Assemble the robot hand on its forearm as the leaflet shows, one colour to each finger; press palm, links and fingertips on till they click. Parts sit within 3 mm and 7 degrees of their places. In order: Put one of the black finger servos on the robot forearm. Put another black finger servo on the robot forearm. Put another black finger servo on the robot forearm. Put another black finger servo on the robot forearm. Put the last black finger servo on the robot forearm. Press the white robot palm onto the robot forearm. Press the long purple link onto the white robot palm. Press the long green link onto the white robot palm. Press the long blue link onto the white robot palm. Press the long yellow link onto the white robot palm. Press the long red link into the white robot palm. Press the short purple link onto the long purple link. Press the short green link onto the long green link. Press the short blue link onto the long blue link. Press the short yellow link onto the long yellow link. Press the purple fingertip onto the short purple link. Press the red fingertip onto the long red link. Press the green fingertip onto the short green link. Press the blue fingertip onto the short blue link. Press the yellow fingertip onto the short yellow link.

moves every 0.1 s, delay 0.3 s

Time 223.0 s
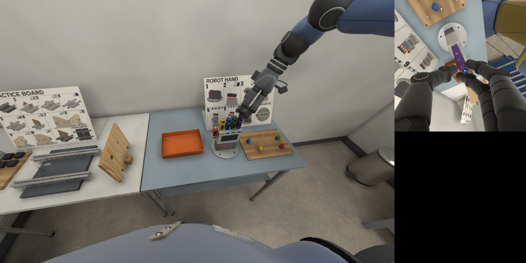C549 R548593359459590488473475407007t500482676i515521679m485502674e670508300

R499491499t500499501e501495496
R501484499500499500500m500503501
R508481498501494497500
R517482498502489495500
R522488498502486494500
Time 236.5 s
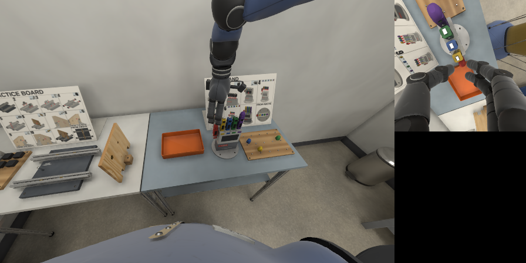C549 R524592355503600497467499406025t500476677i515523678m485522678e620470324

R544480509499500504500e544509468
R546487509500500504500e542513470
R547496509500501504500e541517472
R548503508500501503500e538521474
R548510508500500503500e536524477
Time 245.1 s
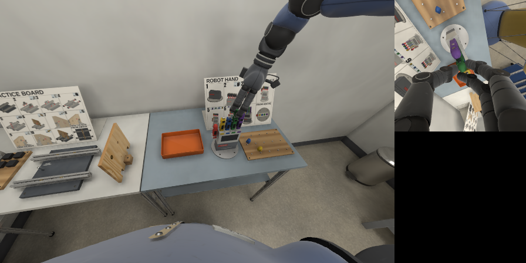C549 R541590358473596493469484406003t500486676i515519678m485503675e658495308

R500500499497500499500
R499501500
R499502499
R499502499
R499502499
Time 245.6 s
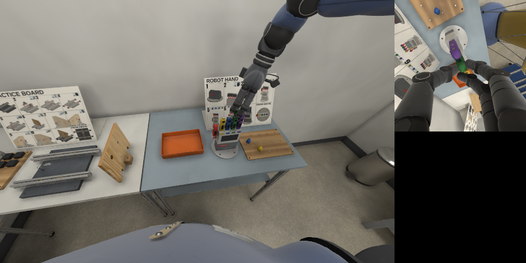C549 R541590358474596490468482407003t500485676i515519678m485503675e657495309

R499503499
R499503499
hold
hold
Rt500508497i500487495m500498499
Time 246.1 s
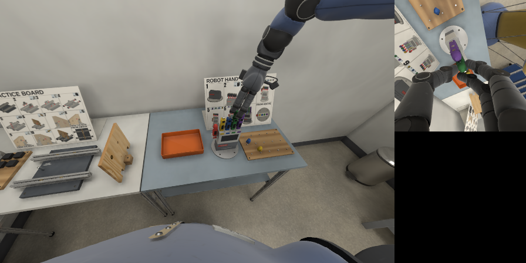C549 R541592358474596490468482407003t500486676i515519678m485503675e657496310

Rt500514494i500482493m500493497
R499500500t500515494i500481493m500493497
Rt500515493i500481492
Ri500480492m500495498
Rt500514494
Rm500496498
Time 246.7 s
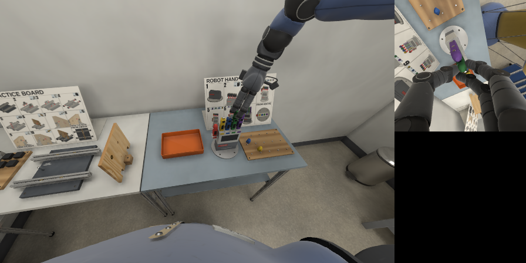C549 R541592358474596490468482407000t500487676i515519678m485500674e657496310

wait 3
R499501499
R499503499
R499504499
R498505499
R498505499
R499506499
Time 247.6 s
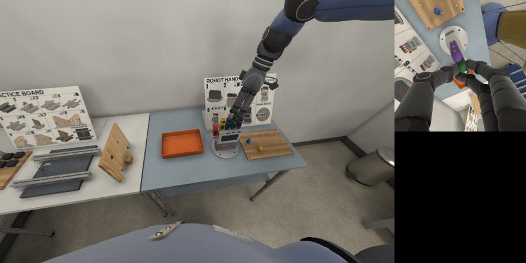C549 R541593358474596490468482407000t500487676i515519678m485499674e657496310

R499506499
R499505499
R499505499
R499505499
hold
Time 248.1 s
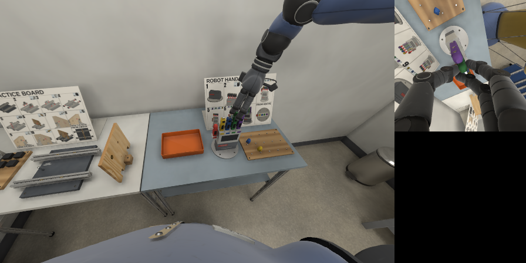C549 R541594358474596490468482407000t500487675i515520678m485499674e657497311

hold
R500502499499500508500t500508497i500483494m500499500e518516488
R501500499498500515500t500505498i500488496m500501500
R503500498498501518500t500502499i500496499m500499500
R502500499499501518500t500500499i500501500m500500499
R501500499500500511500t500498500i500502500m500501500
R499499499500500504500t500497500i500503500m500503500
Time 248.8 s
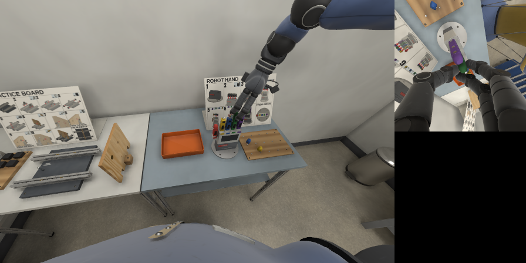C549 R542594358464593488471477407001t500487676i515520678m485500674e664503307

Rt500496500i500504500m500505500
Rt500491501i500507500m500520503
Ri500504500
Ri500500499m500515503
R499498499i500496500m500507502
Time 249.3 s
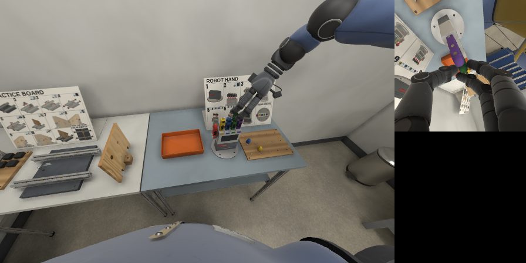C549 R542594358449585487474471408009t500483676i515525678m485504674e672513300

R500492499500499500500i500495500m500504501
R502484498500497499500
R508475496501492497500e496481495
R514471496503488495500
R519477496503485494500
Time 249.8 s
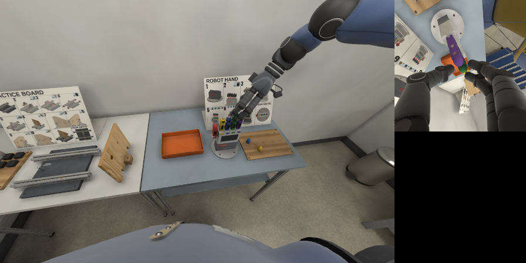C549 R542592358449585487476471408025t500476677i515524678m485522678e672512299

R524489497503484494500
R527508500504483494500
R527525502504483494500e493492505
R524538504504485494500e494499509
R520546505504487495500e496507512
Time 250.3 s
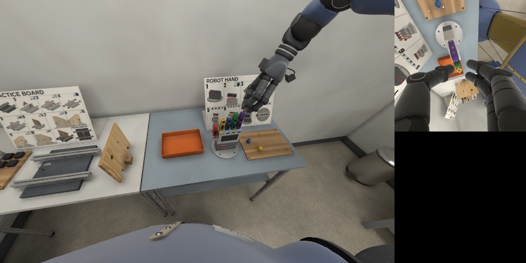C549 R553582357461590481497478403025t500476677i515523678m485523678e669501297

R516550505504489495500
R514550505504490496500
R511551504504490497500e497517515
R509551504504491497500e496516515
R507548504503493497500
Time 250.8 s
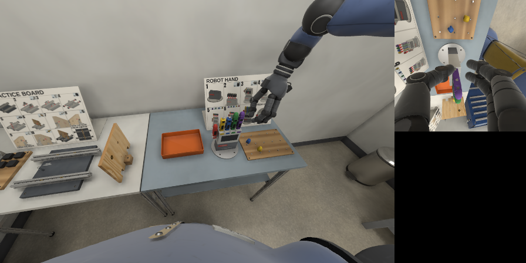C549 R566606359474594478521483404025t500476677i515523678m485523678e666505304

R506543503503495498500
R503533502503497499500
R501522500
R499510499
hold
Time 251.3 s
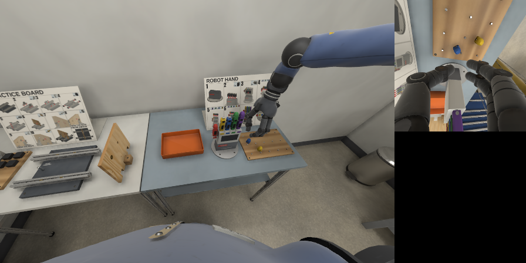C549 R570631362480596479533486407025t500476677i515523678m485523678e665512310

hold
hold
R500505499500498499500e499501503
R500510500500497499500e497503506
R499513500500498500500e497506506
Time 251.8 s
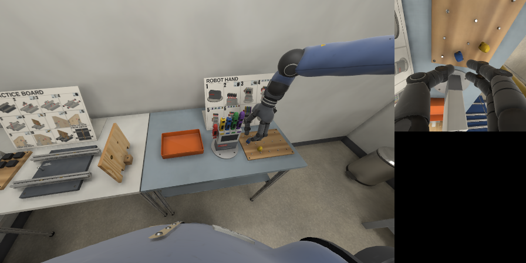C549 R571637362480596480534488407025t500476677i515523678m485523678e665516312

R500514499500498500500
R500512498
R499509499
R499506499
R499503499
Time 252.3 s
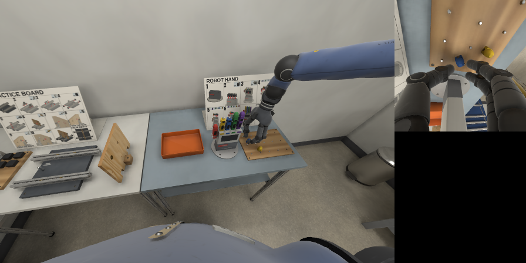C549 R571643362482596479538487408025t500476677i515523678m485523678e663517314

hold
hold
R499499499t500505500i500495500m500496500
hold
Rt500505500i500495500m500496500
Rt500505500i500494500m500496500
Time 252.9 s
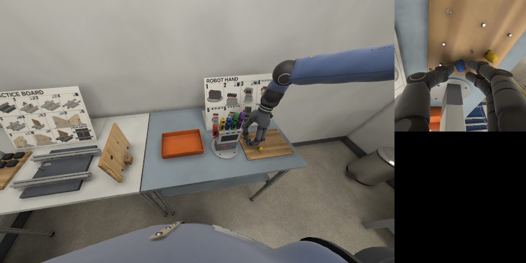C549 R571646362482596479538487408025t500476677i515523678m485523678e663519315

Rt500505500m500496500
Rt500499500i500499500m500496501
Rt500499499i500500499m500496500
Rm500495500
Rm500494500
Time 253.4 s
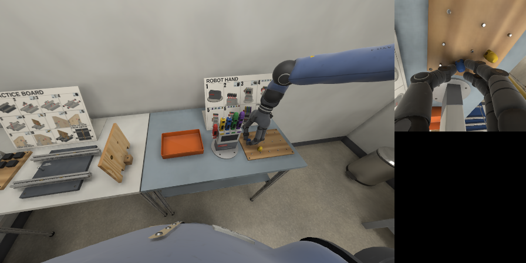C549 R571647362482596479538487408012t500482677i515517679m485517678e663519315

Rm500495500
Rm500495500
Rt500503499i500497499m500499499
Rt500506498i500494498m500497498
R499494499t500509497i500492497m500495497
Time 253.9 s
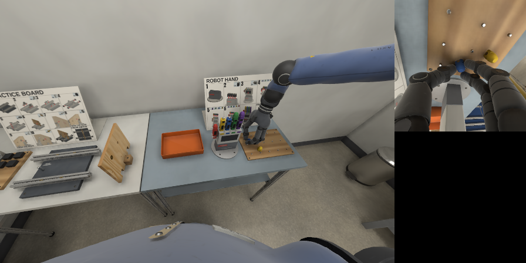C549 R571647362482596479538487408011t500480676i515518678m485510678e663519315

R499487500m500496498
R496478504500502500500i500491497m500497498
R491470512500504500500m500498499e494486501
R486464520500506499500e490483505
R481461523500508499500e486483508
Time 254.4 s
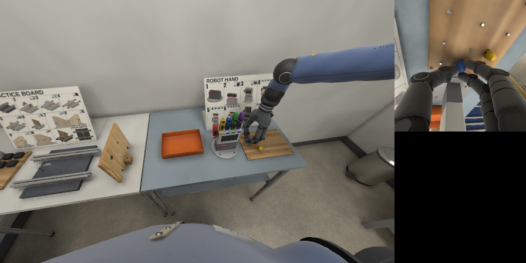C549 R571643363482596479537487408004t500484675i515517678m485504676e663517314

R479459523500510500500e487483506
R478458522500510500500
R477457518500510500500
R475457514500510500500
R475456509499510500500e487482503
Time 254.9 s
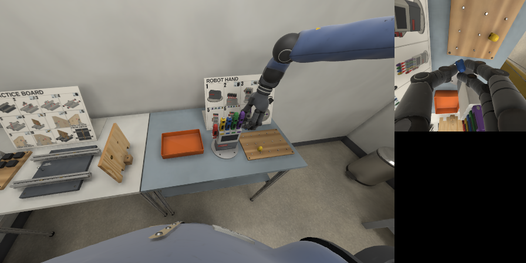C549 R563625373480596482525488404004t500484675i515517678m485503675e658508317

R474455504499510500500e488480501
R473456496500511500500e493483497
R474458487500512500500
R475463477500513500500
R476468468500514500500
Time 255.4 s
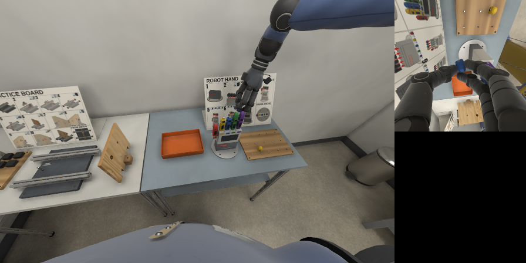C549 R550601380477596486506487401004t500484675i515517678m485503675e650498319

R479479461499514500500e509496487
R484491458499513500500e512500487
R488503464499510500500e512507492
R493514477499506501500e509513498
R497518489498503501500e507513501
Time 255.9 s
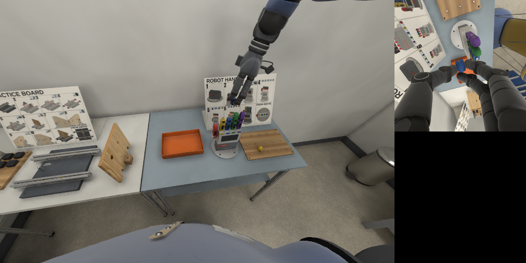C549 R537583367475597493480488403004t500484675i515517678m485503675e652491313

R499513496
R499507498
hold
hold
hold
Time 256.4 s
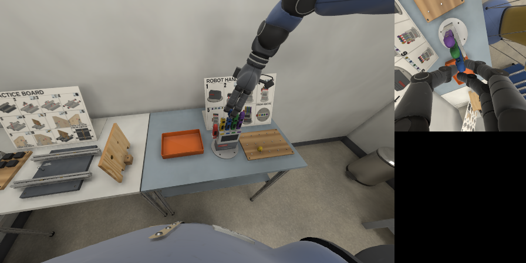C549 R534590356474596495469486406004t500484675i515517678m485503675e655495312

hold
hold
R498500500498500500500
R498501501
R499502500499500499500
R499502499
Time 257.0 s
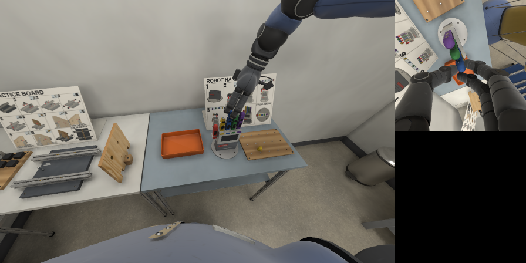C549 R534590356474596494470486406004t500484675i515517678m485503675e655496312

R499501499500500500500
R499501499
R499502499
hold
hold
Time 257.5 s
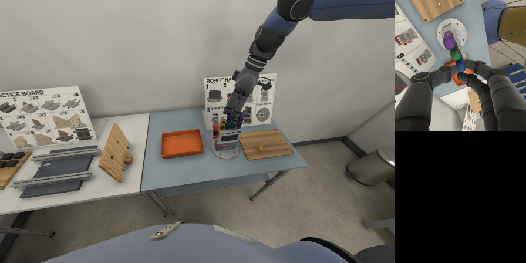C549 R534592356474596492470484406004t500484675i515517678m485503675e654496314

Ri500490496
hold
hold
Rt500511496i500486495m500496499
R499500500t500514494i500483493m500493497
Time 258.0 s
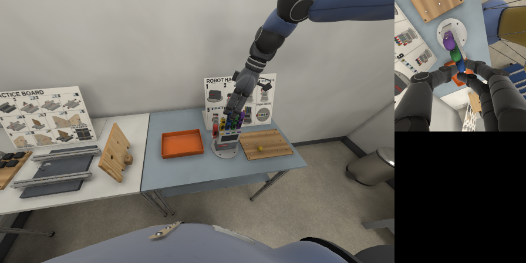C549 R534592356474596492470484406003t500484675i515517678m485503675e654497314

Rt500514494
Rt500514494i500481493
hold
hold
hold
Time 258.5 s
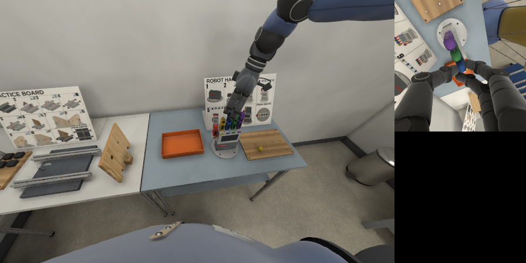C549 R534592356474596492470484406000t500485675i515517678m485499673e654497314

R499501500
R499502499
R498503499
R498504499
R499505499
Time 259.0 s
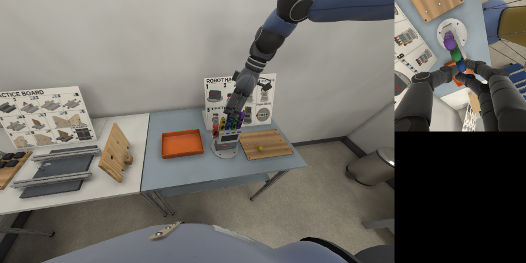C549 R535592357474596492470484406000t500486675i515518678m485499673e654497314

R499506499
R499506499
R498505499
R498506499
R499506499t500512495i500479492
